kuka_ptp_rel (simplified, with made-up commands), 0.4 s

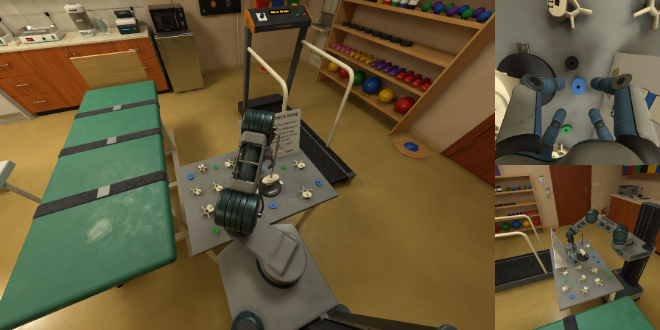R joints -32 68 55 84 0 41 5, 561 -180 71, 0 1 -100, 74 -67 -1, 68, tips 0 -42 158, 44 0 158, 0 45 158, -45 0 158. Torso joints 594. Base. Head -22 52. Camera 11 135 860, 58 -23 -78, -37 -93 0

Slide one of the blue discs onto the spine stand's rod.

PTP_REL {A1 0.24, A2 -0.22, A3 0.43, A4 -0.26, A5 -0.02, A6 -0.15, A7 0.00}
GRIP(59.5)
SET_thumb({thumb_x 0.0, thumb_y 0.8, thumb_z -0.2})
SET_index({index_x -2.5, index_y 0.0, index_z -0.1})
SET_middle({middle_x 0.0, middle_y -2.5, middle_z -0.1})
SET_ring({ring_x 2.5, ring_y 0.0, ring_z -0.1})
